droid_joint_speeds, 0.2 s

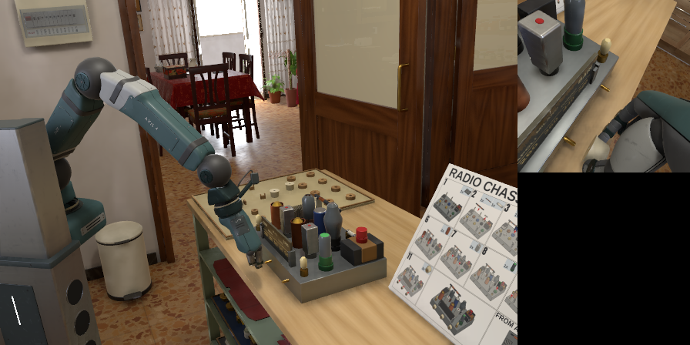R joints 100 37 95 31 50, -11 -580 871, 48 4 -88, -72 -54 -42, 13, tips 15 28 124, 15 66 125, 7 44 63. Torso joints 575. Base. Camera -973 -884 1422, 91 26 -32, 25 -97 -8

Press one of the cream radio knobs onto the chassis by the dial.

[0.18, 0.40, -0.69, 0.38, -0.11, 1.00, 0.000, 0.000, 0.000, 0.000, 0.000, 0.000, 0.000, 0.000, 0.000, 0.000, 0.000, 0.000, 0.00]
